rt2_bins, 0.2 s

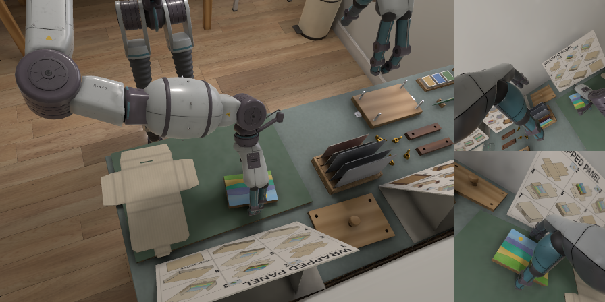R 692 126 42, 0 0 -100, 99 -13 0, 119, tips 22 -11 153, 30 127 154, 6 128 154. L 612 335 483, 0 0 -100, -100 0 0, 119, tips 21 14 152, 30 -130 154, 6 -130 154. Base. Camera 1028 -133 940, -46 22 -86, 30 95 8

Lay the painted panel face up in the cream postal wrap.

0 128 128 123 128 128 128 0 128 128 128 128 128 128 128 128 128 128 128 128 128 128 128 0 128 128 128 128 128 128 128 128 128 128 128 128
